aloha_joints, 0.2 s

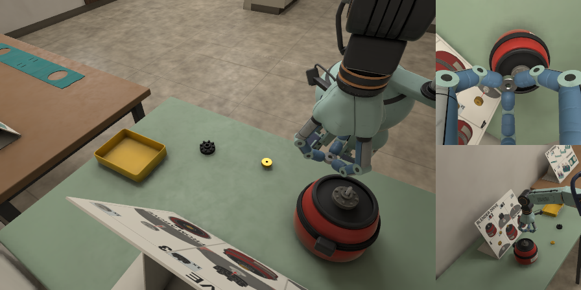R joints -28 26 73 -4 72 -108, 490 257 194, 0 1 -100, -73 68 0, 18, tips 0 -17 132, 15 8 132, -15 8 132. Torso joints 235. Camera 804 402 537, -37 -60 -71, -83 56 -4
[-0.489, 0.452, 1.281, -0.077, 1.260, -1.884, 0.12, 0.000, -0.017, 0.132, 0.015, 0.008, 0.132, -0.015, 0.008, 0.132, 0.235]

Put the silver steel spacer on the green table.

[-0.438, 0.448, 1.292, -0.076, 1.252, -1.930, 0.02, 0.000, -0.015, 0.131, 0.011, 0.007, 0.130, -0.011, 0.006, 0.130, 0.235]
